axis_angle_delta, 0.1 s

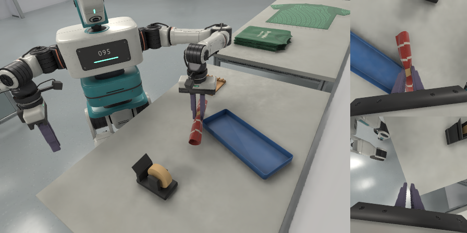R 437 -244 128, 9 1 -100, 99 11 9, 12. L 454 273 82, 0 0 -100, -56 -83 0, 18. Base. Camera 1096 -23 659, -74 23 -63, 36 93 -8

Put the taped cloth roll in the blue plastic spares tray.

right position: 0.0 0.0 0.0
left position: 1.2 1.2 0.3; rotation: 0.00 0.00 1.00 5.7; gripper: 0.9
base: 0.0 0.0 0.0
